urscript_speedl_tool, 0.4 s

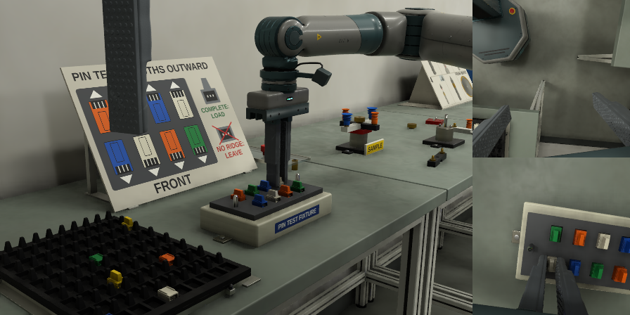R 77 290 994, 0 100 0, -66 0 -75, 14. L -101 59 285, 0 100 0, -46 0 -89, 128. Base. Camera 344, 0 24 97, 100 0 0

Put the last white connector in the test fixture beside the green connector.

speedl(in_tool([0.000, -0.002, -0.001, 0.00, 0.00, 0.00]), a=5) # right
rq_move(197) # right
speedl(in_tool([0.000, 0.000, 0.000, 0.00, 0.00, 0.00]), a=5) # left
rq_move(0) # left
set_base([0.000, 0.000, 0.000])
